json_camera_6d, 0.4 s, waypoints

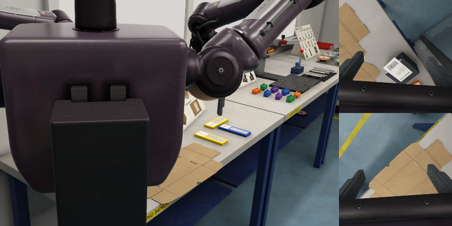R 94 -4 1159, -4 93 36, -98 3 -20, 110. L -327 14 1180, -4 93 36, -98 3 -20, 110. Base. Camera 737, 4 -93 -36
{"right": {"position": [0.094, -0.004, 1.159], "rotation": [0.194, 0.358, -0.913, -0.980, 0.029, -0.197], "gripper": 0.110}, "left": {"position": [-0.327, 0.014, 1.180], "rotation": [0.194, 0.359, -0.913, -0.980, 0.030, -0.197], "gripper": 0.110}, "base": [0.000, 0.000, 0.000]}

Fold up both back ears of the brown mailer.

{"right": {"position": [0.093, -0.004, 1.161], "rotation": [0.195, 0.358, -0.913, -0.980, 0.030, -0.197], "gripper": 0.110}, "left": {"position": [-0.328, 0.014, 1.182], "rotation": [0.194, 0.358, -0.913, -0.980, 0.030, -0.197], "gripper": 0.110}, "base": [0.014, -0.071, 0.088]}
